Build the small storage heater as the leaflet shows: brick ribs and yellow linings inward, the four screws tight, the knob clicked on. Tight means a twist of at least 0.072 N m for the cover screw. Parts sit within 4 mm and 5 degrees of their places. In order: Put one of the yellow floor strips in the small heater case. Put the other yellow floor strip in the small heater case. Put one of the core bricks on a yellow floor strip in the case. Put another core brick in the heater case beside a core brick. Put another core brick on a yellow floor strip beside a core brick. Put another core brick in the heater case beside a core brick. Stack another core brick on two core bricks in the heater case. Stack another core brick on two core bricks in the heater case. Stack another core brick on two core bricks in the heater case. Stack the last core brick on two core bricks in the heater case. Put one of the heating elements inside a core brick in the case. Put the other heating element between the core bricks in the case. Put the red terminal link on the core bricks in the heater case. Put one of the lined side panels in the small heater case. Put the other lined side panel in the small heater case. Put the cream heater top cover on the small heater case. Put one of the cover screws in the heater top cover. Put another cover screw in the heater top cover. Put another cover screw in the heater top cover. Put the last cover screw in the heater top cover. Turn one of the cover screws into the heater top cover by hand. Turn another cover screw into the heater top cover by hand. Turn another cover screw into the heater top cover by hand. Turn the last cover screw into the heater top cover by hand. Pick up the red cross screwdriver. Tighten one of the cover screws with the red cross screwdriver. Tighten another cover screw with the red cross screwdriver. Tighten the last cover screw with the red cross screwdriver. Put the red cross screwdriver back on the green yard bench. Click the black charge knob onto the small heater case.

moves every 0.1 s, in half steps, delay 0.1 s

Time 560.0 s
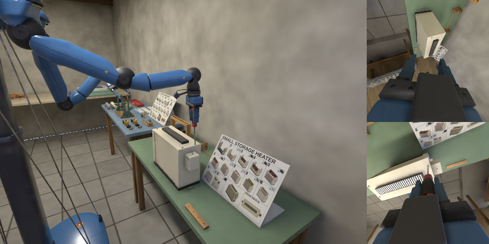C519 R514579486504600501541499409033e436521462 L402562563565571473574449544058e315569539

R500480498500480500500
R500462498500484500500
R495462497500468500500
R491474494498448500500
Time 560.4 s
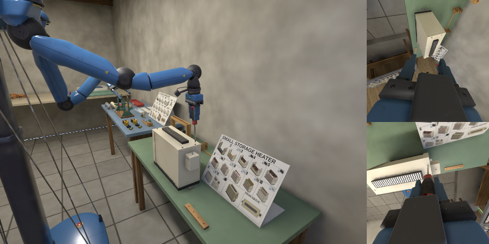C519 R514575486503600501555499416033e436522461 L403562563565571473574449544058e315569539

R488482490498438500500
R488482490498436500500
R488482492498438500500
R490484492498438500500
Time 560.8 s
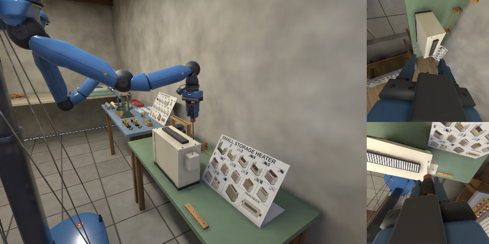C519 R512572484503600501587498450033e435524460 L403562563565571473574449544058e315569539

R488486490498438500500
R486486490498438500500
R486488490498438500500
R486492490498438500500
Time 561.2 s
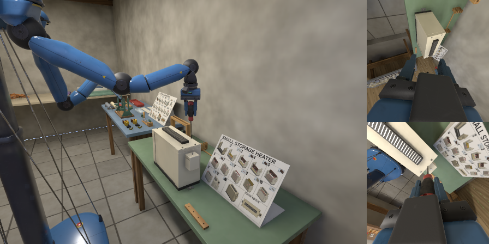C519 R509570482502600501600498496033e433527459 L403562563565571473574449544058e315569539

R484496491498438500500
R486496490498436500500
R486498490500436500500
R484502491500438500500
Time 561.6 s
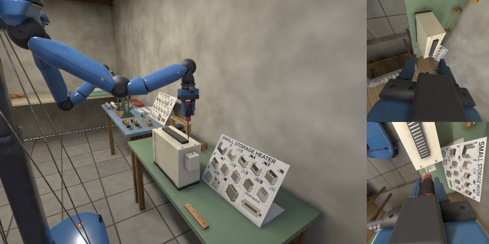C519 R506570480501600501590499544033e431530458 L403562563565571473574449544058e315569539

R484504491498438500500
R484506491498438500500
R484506491500438500500
R484506491500438502500
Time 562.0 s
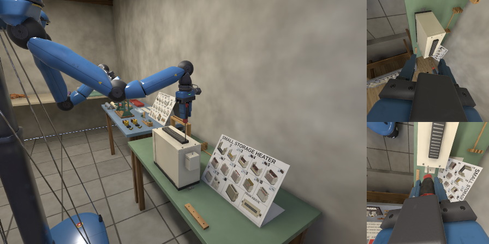C519 R503572478501600500560499580033e429534457 L403562563565571473574449544058e315569539

R484506491498438502500
R484506491498440500500
R486504492500452500500
R491500494500468500500
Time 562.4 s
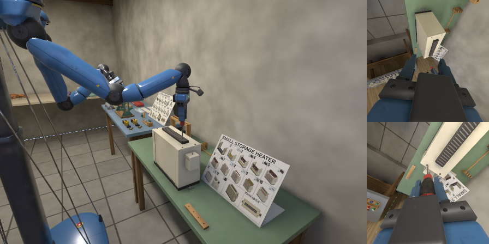C519 R500574476500600500522500597033e426538456 L403562563565571473574449544058e315569539

R495498497500484500500
hold
hold
R500494500500500500500
hold
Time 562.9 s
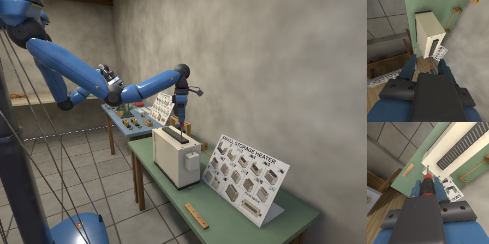C519 R499575476500600500507500600033e425539455 L403562563565571473574449544058e315569539

hold
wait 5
R506506499
R512516498
R508514498
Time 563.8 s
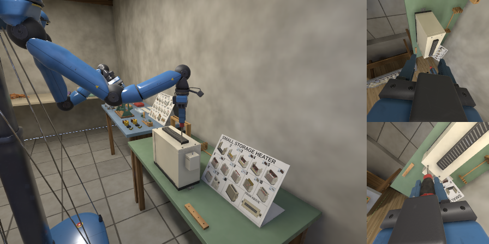C519 R499576476500600500507500600033e425539455 L403562563565571473574449544058e315569539

R502508500
R500506500
R498504500500506500500
R498502500500538498500
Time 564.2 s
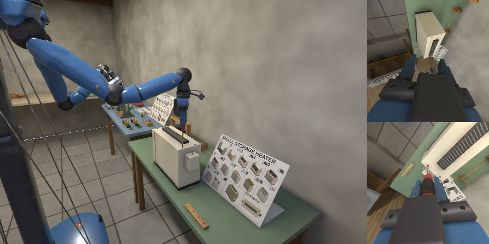C519 R500579475500600500508500600033e426539455 L403562563565571473574449544058e315569539

R498502498500570500500
R498502498502584500500 L502496500
R498500498502588500500
R498500500500588500500
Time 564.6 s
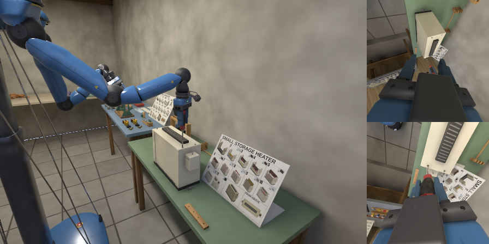C519 R500579475500600500557500582033e425540455 L402562563565571473574449544058e315569539

R498500500500588500500
R498500500500590500500
R498500500502588500500
R498500500502588500500
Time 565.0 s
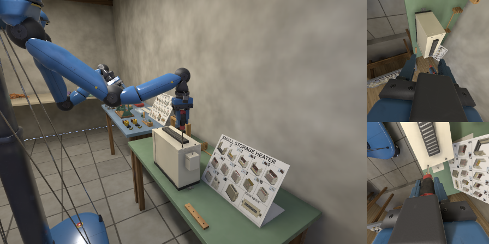C519 R499579475500600500596500529033e425540455 L402562563565571473574449544058e315569539

R498500502500588500500
R498500502500588500500
R498500502500590500500
R500500502502590500500
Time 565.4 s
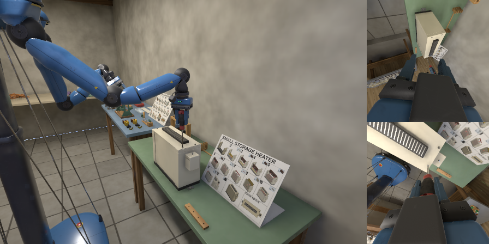C519 R499579475500600500596500471033e424540455 L402562563565571473574449544058e315569539

R500500502502588500500
R500500502500588500500
R501500504500582500500
R500500502500552500500
